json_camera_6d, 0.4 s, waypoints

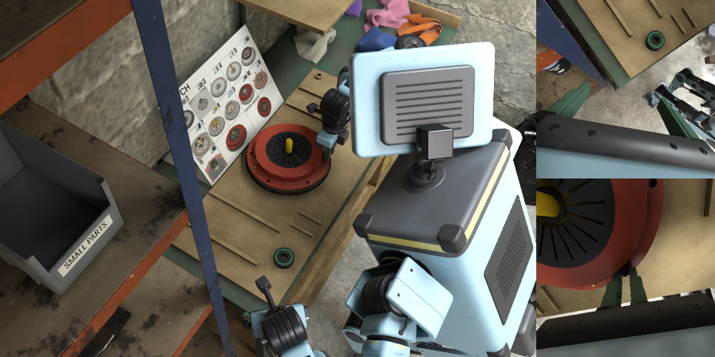R 184 -79 1473, 0 57 82, 54 -69 48, 14. L 11 305 1107, -9 12 99, 98 -16 11, 110. Base. Camera 1237, 0 -57 -82
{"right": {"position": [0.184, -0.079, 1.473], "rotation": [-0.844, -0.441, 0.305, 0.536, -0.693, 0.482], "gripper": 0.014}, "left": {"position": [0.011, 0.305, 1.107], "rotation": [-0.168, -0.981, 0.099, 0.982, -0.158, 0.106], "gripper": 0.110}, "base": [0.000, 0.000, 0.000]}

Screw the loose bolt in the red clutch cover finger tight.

{"right": {"position": [0.185, -0.078, 1.473], "rotation": [-0.844, -0.441, 0.305, 0.537, -0.693, 0.481], "gripper": 0.026}, "left": {"position": [0.011, 0.305, 1.107], "rotation": [-0.168, -0.981, 0.099, 0.982, -0.158, 0.106], "gripper": 0.110}, "base": [0.000, 0.000, 0.000]}
